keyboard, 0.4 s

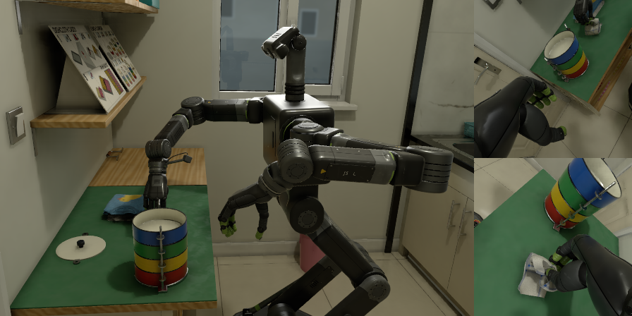R -241 624 1274, -2 99 14, 8 14 -99, 0, tips 16 45 122, 21 57 125, 4 53 124, -12 50 121, -28 52 109. L 34 455 850, -1 100 0, 92 1 -38, 50, tips 15 -15 125, 21 -79 126, 4 -80 125, -13 -79 122, -27 -82 109. Base. Camera 700, 1 31 95, 100 -3 0

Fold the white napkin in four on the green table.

R> a1 r14 w6
